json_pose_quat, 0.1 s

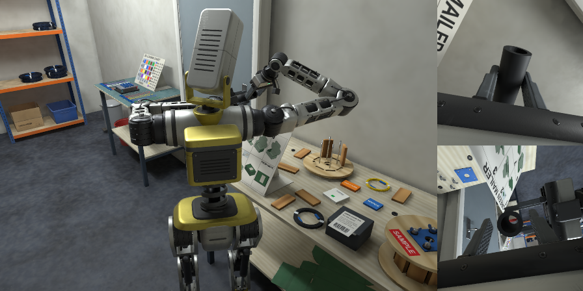R 356 -233 1196, 54 32 -78, -50 87 1, 60. L 406 -205 1169, 50 -87 0, 38 22 90, 37. Base. Camera -932 86 1620, 88 -11 -46, -13 -99 -2
{"right": {"position": [0.356, -0.233, 1.196], "rotation": [0.321, -0.244, 0.911, 0.090], "gripper": 0.060}, "left": {"position": [0.406, -0.205, 1.169], "rotation": [0.707, 0.623, 0.334, 0.024], "gripper": 0.037}, "base": [0.000, 0.000, 0.000]}

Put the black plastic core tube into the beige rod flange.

{"right": {"position": [0.363, -0.230, 1.203], "rotation": [0.309, -0.246, 0.915, 0.084]}, "left": {"position": [0.405, -0.205, 1.170], "rotation": [0.708, 0.592, 0.384, -0.036], "gripper": 0.027}}
